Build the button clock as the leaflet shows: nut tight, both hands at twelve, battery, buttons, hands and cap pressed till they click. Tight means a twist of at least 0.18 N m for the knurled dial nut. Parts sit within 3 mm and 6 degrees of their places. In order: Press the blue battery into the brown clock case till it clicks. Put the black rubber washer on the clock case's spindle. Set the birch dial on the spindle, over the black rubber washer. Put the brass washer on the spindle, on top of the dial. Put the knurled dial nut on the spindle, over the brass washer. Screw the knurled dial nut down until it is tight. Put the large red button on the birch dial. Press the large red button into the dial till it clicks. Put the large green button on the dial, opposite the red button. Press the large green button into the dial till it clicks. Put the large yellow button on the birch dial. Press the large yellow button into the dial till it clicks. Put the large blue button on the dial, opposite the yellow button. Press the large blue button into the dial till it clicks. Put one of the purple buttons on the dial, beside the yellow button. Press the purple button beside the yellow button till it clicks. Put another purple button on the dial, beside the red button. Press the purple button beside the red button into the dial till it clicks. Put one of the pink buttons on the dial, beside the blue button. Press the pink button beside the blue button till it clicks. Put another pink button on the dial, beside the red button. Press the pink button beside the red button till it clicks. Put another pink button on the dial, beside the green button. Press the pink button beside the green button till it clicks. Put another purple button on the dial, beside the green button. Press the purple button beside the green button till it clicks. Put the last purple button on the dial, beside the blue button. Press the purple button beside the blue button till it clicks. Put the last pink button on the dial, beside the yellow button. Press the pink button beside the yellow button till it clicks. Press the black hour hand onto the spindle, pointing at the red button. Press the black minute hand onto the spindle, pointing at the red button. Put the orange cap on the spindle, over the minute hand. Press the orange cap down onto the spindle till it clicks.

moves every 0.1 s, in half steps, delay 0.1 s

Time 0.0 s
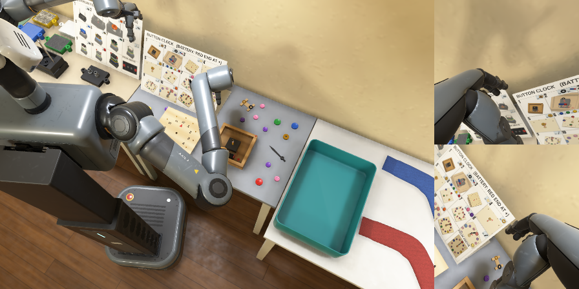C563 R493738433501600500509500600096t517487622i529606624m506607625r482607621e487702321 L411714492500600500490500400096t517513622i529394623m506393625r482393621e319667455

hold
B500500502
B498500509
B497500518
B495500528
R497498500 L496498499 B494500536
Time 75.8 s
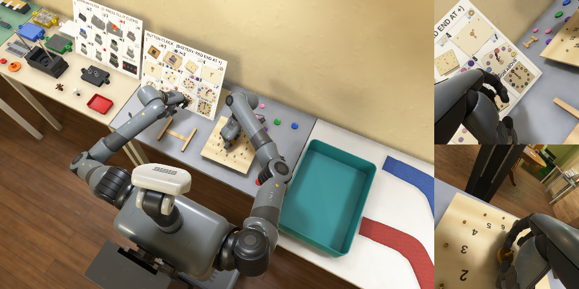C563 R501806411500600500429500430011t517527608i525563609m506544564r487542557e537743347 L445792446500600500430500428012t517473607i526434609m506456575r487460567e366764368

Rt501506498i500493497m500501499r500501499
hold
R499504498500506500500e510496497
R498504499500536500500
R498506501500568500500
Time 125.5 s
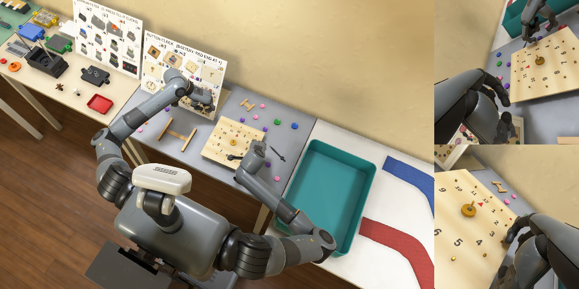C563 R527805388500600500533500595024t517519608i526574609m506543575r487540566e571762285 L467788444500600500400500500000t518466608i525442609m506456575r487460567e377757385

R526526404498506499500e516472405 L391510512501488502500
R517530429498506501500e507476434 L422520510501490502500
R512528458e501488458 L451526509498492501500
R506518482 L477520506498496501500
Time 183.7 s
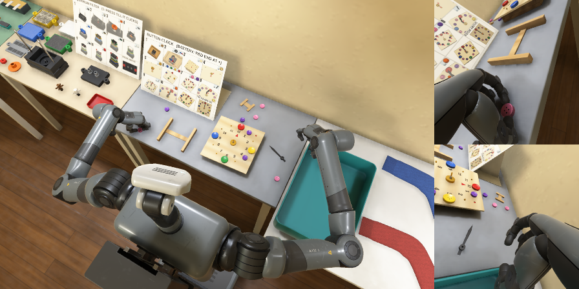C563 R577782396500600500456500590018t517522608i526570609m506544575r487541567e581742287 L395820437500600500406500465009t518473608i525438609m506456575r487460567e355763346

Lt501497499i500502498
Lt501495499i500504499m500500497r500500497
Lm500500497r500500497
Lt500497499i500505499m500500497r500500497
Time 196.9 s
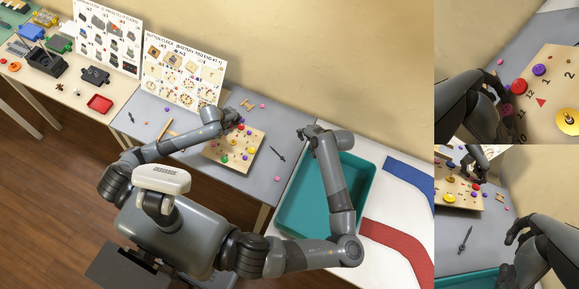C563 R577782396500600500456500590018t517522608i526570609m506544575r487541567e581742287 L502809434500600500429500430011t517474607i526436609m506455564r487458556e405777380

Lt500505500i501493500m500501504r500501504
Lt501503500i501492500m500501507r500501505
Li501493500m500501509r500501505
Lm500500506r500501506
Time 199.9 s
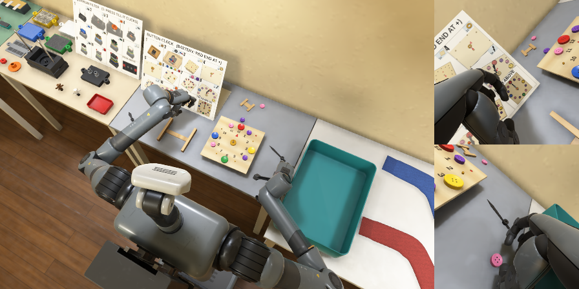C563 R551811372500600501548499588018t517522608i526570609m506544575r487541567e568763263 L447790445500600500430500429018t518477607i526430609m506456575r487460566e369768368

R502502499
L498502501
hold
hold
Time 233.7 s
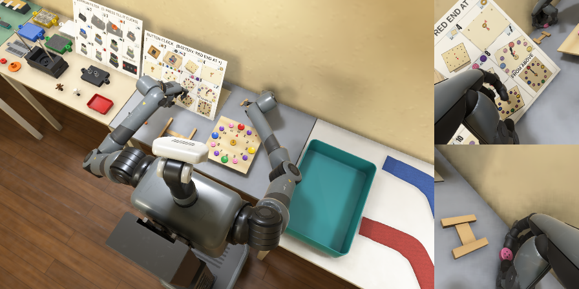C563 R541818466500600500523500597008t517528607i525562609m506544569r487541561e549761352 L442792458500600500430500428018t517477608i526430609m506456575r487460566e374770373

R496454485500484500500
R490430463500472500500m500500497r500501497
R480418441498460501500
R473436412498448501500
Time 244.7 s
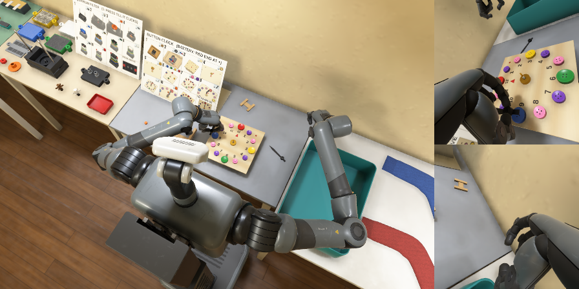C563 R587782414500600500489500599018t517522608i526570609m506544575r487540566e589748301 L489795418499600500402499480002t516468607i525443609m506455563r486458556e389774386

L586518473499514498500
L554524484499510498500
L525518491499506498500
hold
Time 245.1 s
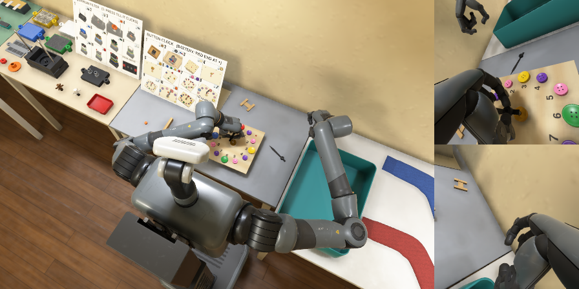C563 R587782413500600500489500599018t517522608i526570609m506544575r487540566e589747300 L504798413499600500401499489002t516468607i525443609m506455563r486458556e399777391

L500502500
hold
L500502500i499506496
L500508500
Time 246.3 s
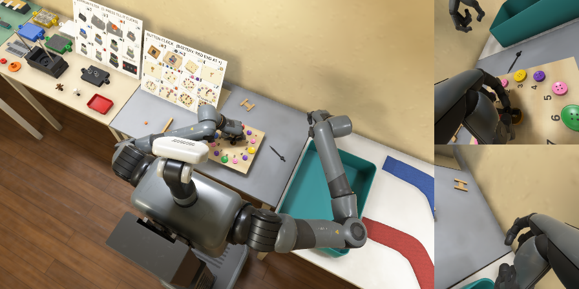C563 R587782413500600500489500599018t517522608i526570609m506544575r487540566e589747301 L505802413500600500401500489002t516468607i525443609m506455563r486458556e399778389

L500522500
L500518500
Lt503495499
hold
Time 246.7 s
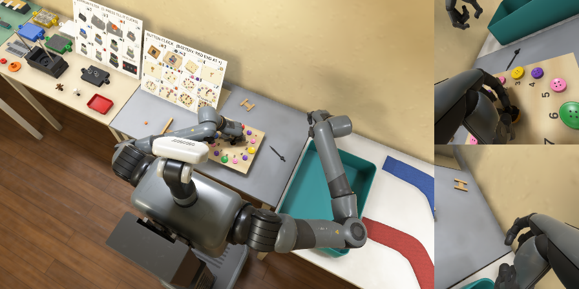C563 R586782413500600500489500599018t517522608i526570609m506544575r487540566e589747301 L505805413500600500401500489003t516468607i525443609m506455563r486458556e398778388

hold
L500506500
L500512500
hold
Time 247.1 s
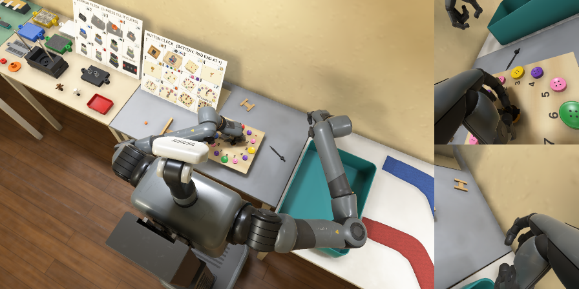C563 R586782413500600500489500599018t517522608i526570609m506544575r487540566e589747301 L505806413500600500401500489003t518469608i525443609m506455563r486458556e398778388

hold
hold
L499506498
hold
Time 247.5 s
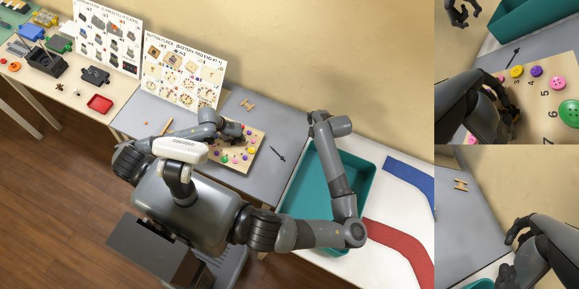C563 R586782413500600500489500599018t517522608i526570609m506544575r487540566e589747301 L505807413500600500401500489003t518469608i525443608m506455563r486458556e398778388

hold
L500502500
L500498500
hold
Lt501493497
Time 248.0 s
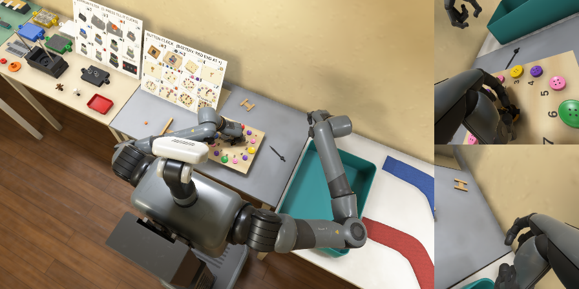C563 R586782413500600500489500599018t517522608i526570609m506544575r487540566e589748301 L505806413500600500401500489003t517469607i525443608m506455563r486458556e398778388

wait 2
Lt501497499i500503499
Lt500500501i500501500
Lt500501500i500499500
Lt500502500i500498500
Lt500502500i500497500
Lt500503500i500497500
Lt500506501i500493500m500501504r500501504
Lt500504500m500500506r500502506
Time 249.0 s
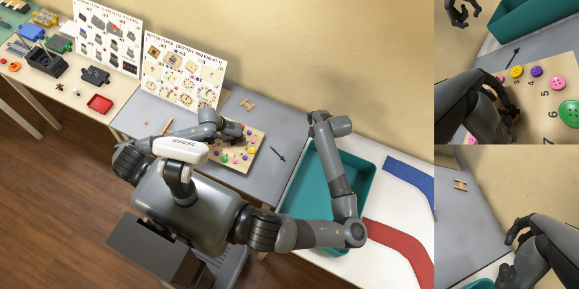C563 R587782413500600500489500599018t517522608i526570609m506544575r487540566e589747301 L505806413500600500401500489009t517473608i525439609m506455563r486458557e398778388

Lt500501500m500500506r500502507
Li500498500m500500506r500501506
R511498493500498500500 L499486498500498500500t500498500m500500505r500500504
R532496481500494500500 L499462498500494500500m500501505r500500503
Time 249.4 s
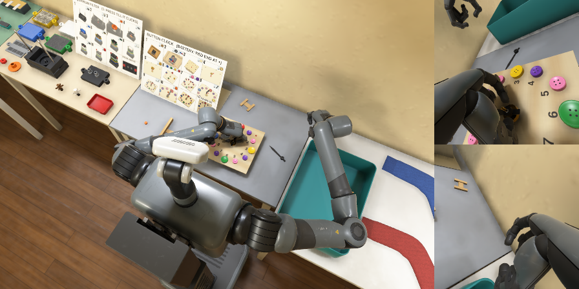C563 R587782413500600500489500599018t517522608i526570609m506544575r487540566e589747300 L505806413500600500401500489013t517475608i526434609m506456571r487460565e398778388

R561492465500488500500 L517438495500486500500
R590490449500482500500 L546424486500474500500
R606490441498478501500 L579434477500468500500
R616488436498478501500 L608466470501464502500
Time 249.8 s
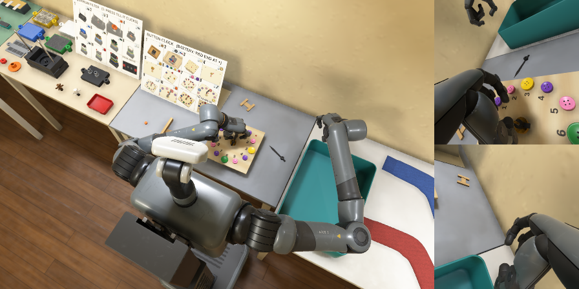C563 R602780405500600500478500598018t517522608i526570609m506544575r487540566e590742295 L512792411500600500403500475012t517474608i526434609m506457575r487460567e411779393

R614488439498478501500 L623492465501464502500
R610492440500476500500 L627500462502464499500
R588502450500480500500 L625510463502462499500e621484497
R559518464498486499500 L620526462502460499500e608460517
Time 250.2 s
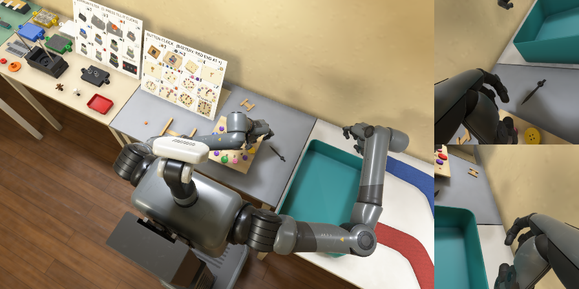C563 R626779392499600501461499592018t517522608i526570609m506544575r487540566e591739296 L539790403499600499414499450012t517474608i526434609m506457575r487460567e439779393

R532522481498490499500 L598556472501458498500e582454522
R513512494 L560590486501458498500e550482495
L528596495499464498500e524510473
L508578498499476498500e509516473
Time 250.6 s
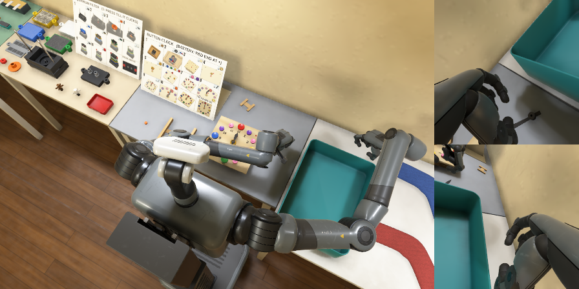C563 R632782389499600500456500590018t517522608i526570609m506544575r487540566e591740299 L557804398499600500433499426012t517474608i526434609m506457575r487460567e453774393

L498548501499488498500e498512484
L498522501499496498500e497506495
hold
hold
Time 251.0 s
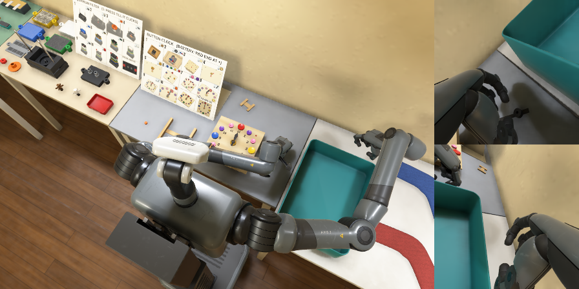C563 R632782389500600500456500590018t517522608i526570609m506544575r487540566e591739299 L557813398500600500439500420012t517474608i526434609m506457575r487460567e453775391

hold
L504516499
L510534497
L508538498
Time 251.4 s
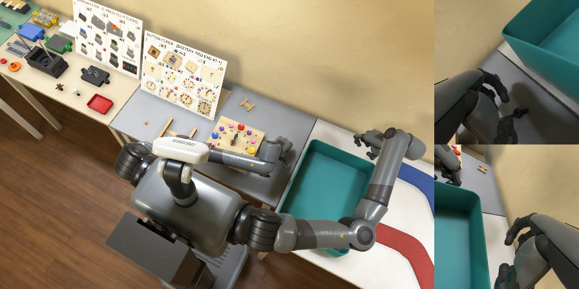C563 R632782389500600500456500590018t517522608i526570609m506544575r487540566e591739299 L558815398500600500439500420012t517474608i526434609m506457575r487460567e453776390

L504530499
L500516500
hold
R500500500
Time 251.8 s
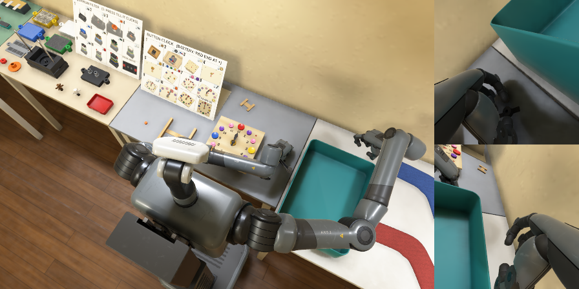C563 R632782388500600500456500590018t517522608i526570609m506544575r487540566e591739299 L559820397500600500439500421012t517473607i526433608m506457575r487460567e453776389

Li500500501
Lt500498501i500502501
L498502499t500496501i499504501
L498500499t500496500i499505500
Lt500497500i499505500
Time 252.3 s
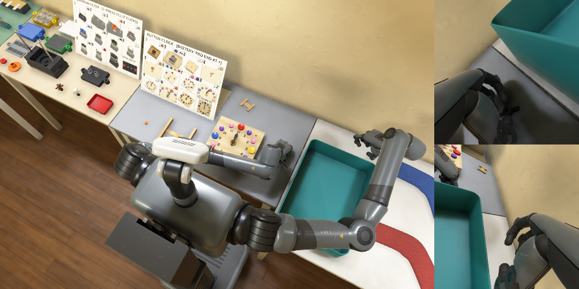C563 R632782388500600500456500590018t517522608i526570609m506544575r487540566e591739298 L559820397500600500439500421008t517471608i526436609m506457575r487460567e453776389

L500500500t500498500i499505500
Li499505500
Lt500503500i500501500
Lt501500499i500501499m500500499r500500499
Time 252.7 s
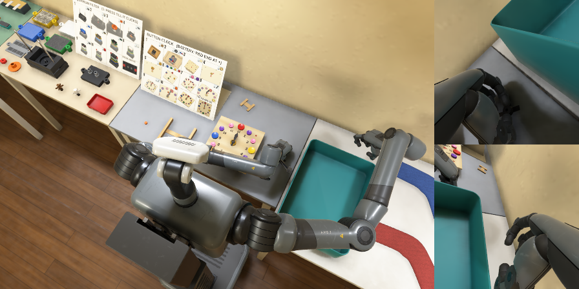C563 R632782388500600500456500590018t517522608i526570609m506544575r487540566e591739298 L559819397500600500439500420004t517470608i525441609m506457575r487460567e453776389

L500500500t501497498i500503497m500500497r500500497
Lt501494497i500504497
Lt501495498m500500497r500500497
Lt501495499i500505499m500500497r500500497
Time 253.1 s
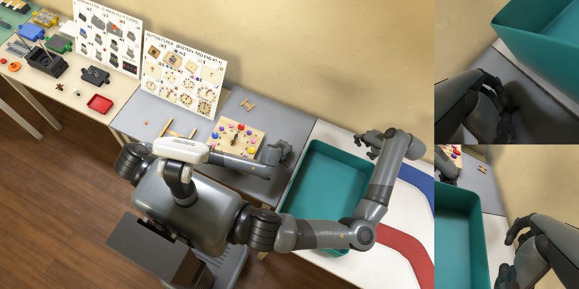C563 R632782388500600500456500590018t517522608i526570609m506544575r487540566e591739298 L559820397500600500439500420003t517469606i525442608m506457572r487460564e453776389

Lt500497500i499503500m500500497r500500497
Lt500499500i500502500m500500497r500500497
Lm500500497r500499498
L500498500
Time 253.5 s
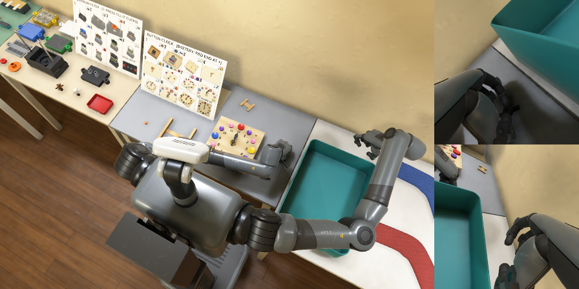C563 R632782388500600500456500590018t517522608i526570609m506544575r487540566e591739298 L559820397500600500439500420004t517469607i525442609m506456568r487460560e453776389

Lt501497499i500503499m500499499
hold
hold
L492476502500508500500
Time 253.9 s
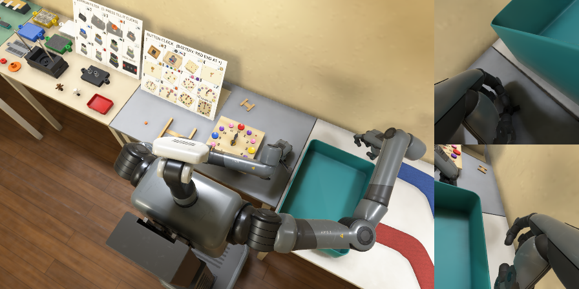C563 R632782388500600500456500590018t517522608i526570609m506544575r487540566e591739298 L559819397500600500439500420004t517469607i525442609m506456567r487459560e453776389

L481446505500520500500
L463416510500536500500e455484549
L446402516500550500500e436476562
L418414526501562502500t501496499i500504498e406474566
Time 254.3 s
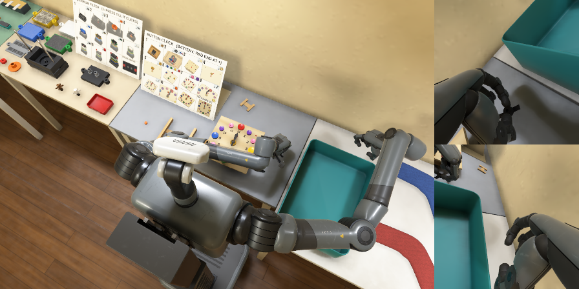C563 R632782388500600500456500590018t517522608i526570609m506544575r487540566e591739298 L551803399500600500422500438004t517469607i525442609m506456567r487459560e444773398

L393436532499570502500t501495499m500500499r500499499e378470561
L377466535498570501500i500505498m500500498r500499498e357464546
L371488536498568501500t501494498i500505497m500500497
L371500536498566501500i500506497r500499498
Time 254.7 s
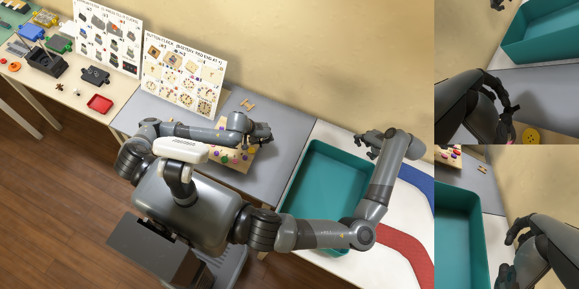C563 R632782389500600500456500590018t517522608i526570609m506544575r487540566e591739299 L526795407500600501401500484003t517469607i525442609m506455565r487458558e414766408

L383506533498562501500
L412518525498550501500t501493498i500506497
L446526516498534501500
L475520509499516502500
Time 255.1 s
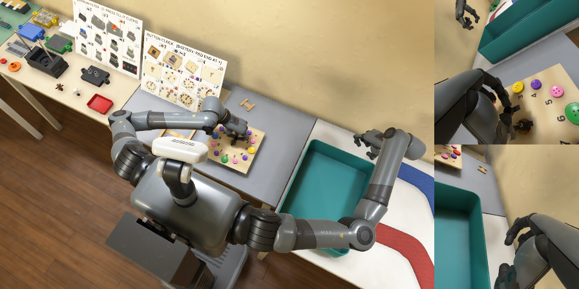C563 R632782389500600500456500590018t517522608i526570609m506544575r487540566e591739299 L507798412501600500402501521003t517468608i525443609m506455564r486457557e395756409

L493508504t501495498m500499499
Lt501497498i500504498
L498500501t501497499i500503499m500500501r500501501
L498502501m500501503r500501502
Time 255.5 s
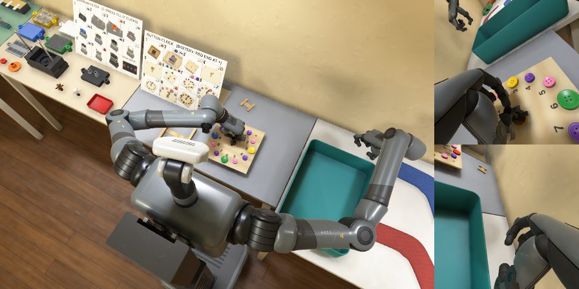C563 R632782388500600500456500590018t517522608i526570609m506544575r487540566e591739298 L506799413500600500403500523003t516469607i525443609m506455564r486457557e395755409

L500508500
L502516499500502500500m500501502r500500502
L502518499
L500518500i500504498m500500501
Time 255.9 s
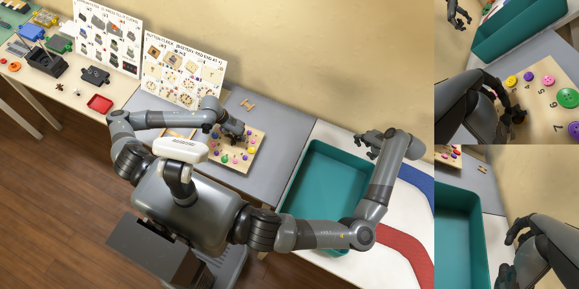C563 R632782388500600500456500590018t517522608i526570609m506544575r487540566e591739298 L506800413500600500403500524002t516469607i525443609m506456567r487458559e395756409

L499516498
Lt502496499m500499500r500500499
Lm500500499
hold
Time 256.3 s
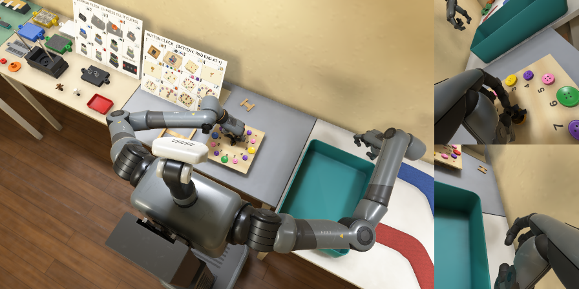C563 R632782388500600500456500590018t517522608i526570609m506544575r487540566e591739299 L506801413500600500403500524003t516470607i525444607m506456567r487458559e395756409

Lm500501500r500500501
L501506496m500500501
L503500495
L505500495i500502500
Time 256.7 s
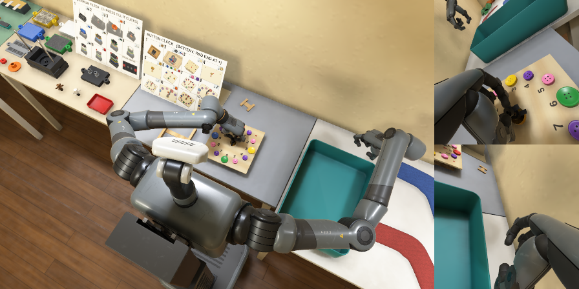C563 R632782389500600500456500590018t517522608i526570609m506544575r487540566e591739299 L506801413500600500403500524003t516470607i525445608m506456567r487458560e395756409

R500500500 L503502495t503494499r500501500
L503508495
L503514495
L503514495t502494499i500502500
